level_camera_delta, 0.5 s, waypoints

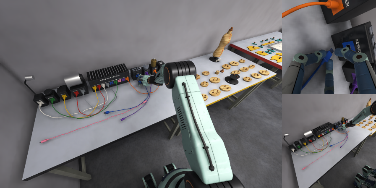R -9 661 745, -53 59 61, 47 -40 79, 20, tips 0 -16 147, 20 11 147, -12 8 146. Base. Camera 681, 0 75 67, 100 0 0

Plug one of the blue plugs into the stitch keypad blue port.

R499485501500508501485t500504498i500500500m504494497
